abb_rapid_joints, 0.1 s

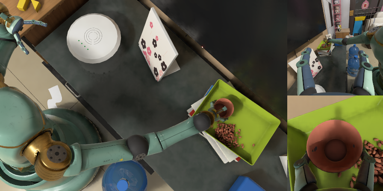R joints 76 33 -12 33 -144 42 -100, 669 -441 510, 71 -18 -68, -24 -97 0, 67, tips 0 -40 96, 0 38 97. L joints 57 38 22 139 -62 78 -100, 331 126 847, 21 -98 -7, -97 -20 -15, 83, tips 0 50 96, 0 -49 97. Torso joints 13. Camera 314 -349 1608, 15 15 -98, 71 -71 0
T_ROB_R: MoveAbsJ [75.8,32.8,-12.2,33.5,-143.7,41.9,-100.1], vmax, fine, tool0;
T_ROB_R: g_MoveTo 66.8;
T_ROB_R: Set_thumb [0.0,-39.6,96.4];
T_ROB_R: Set_index [0.0,38.2,96.9];
T_ROB_L: MoveAbsJ [56.9,38.2,22.3,138.7,-61.6,77.9,-100.2], vmax, fine, tool0;
T_ROB_L: g_MoveTo 83.2;
T_ROB_L: Set_thumb [0.0,49.7,96.4];
T_ROB_L: Set_index [0.0,-49.4,96.7];
Set_torso [13.0];

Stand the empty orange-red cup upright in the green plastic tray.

T_ROB_R: MoveAbsJ [75.6,32.9,-12.2,34.0,-143.8,42.2,-99.8], vmax, fine, tool0;
T_ROB_R: g_MoveTo 51.9;
T_ROB_R: Set_thumb [0.0,-18.9,95.9];
T_ROB_R: Set_index [0.0,5.2,92.2];
T_ROB_L: MoveAbsJ [56.9,38.3,22.3,138.7,-61.6,77.8,-100.1], vmax, fine, tool0;
